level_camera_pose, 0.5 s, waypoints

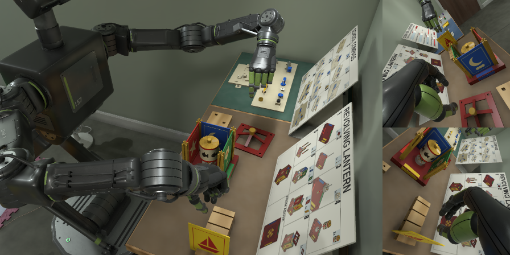R 22 578 415, 21 97 -11, 48 0 88, 14, tips 15 33 124, 24 62 125, 7 62 125, -10 40 66, -22 39 59. L 184 559 825, -7 98 -20, 31 21 93, 22, tips 15 -21 124, 15 -73 125, 7 -43 74, -10 -40 66, -22 -39 59. Base. Camera 1540, -2 65 76, 100 2 0
R505645354521597489548500588014t500500500i500500500m500500500r500500500l500500500 L546640456493598480531521593022t500500500i500500500m500500500r500500500l500500500 B500500500

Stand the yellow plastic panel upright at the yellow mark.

R506650345523597491538500593014i500499500m500499500l500500499 Ll500501501
